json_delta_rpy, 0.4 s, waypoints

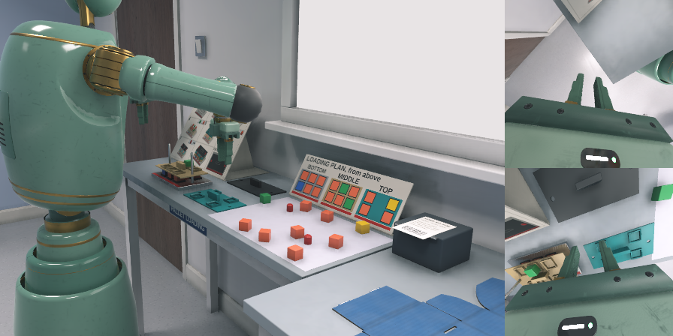R 450 -143 102, 0 1 -100, -9 -100 -1, 37. L 403 400 156, 1 0 -100, -77 -64 -1, 20. Base. Camera -283 -1366 441, 55 80 -25, 83 -56 0

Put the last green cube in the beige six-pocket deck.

{"right": {"position": {"x": 32.6, "y": -153.5, "z": -20.7}, "rotation": {"roll": 0.1, "pitch": -0.1, "yaw": -5.3}}, "left": {"position": {"x": -0.2, "y": -0.1, "z": -0.3}, "rotation": {"roll": 0.1, "pitch": 0.0, "yaw": 0.0}}, "base": {"forward": 0.0, "left": 0.1, "turn_left": 0.0}}
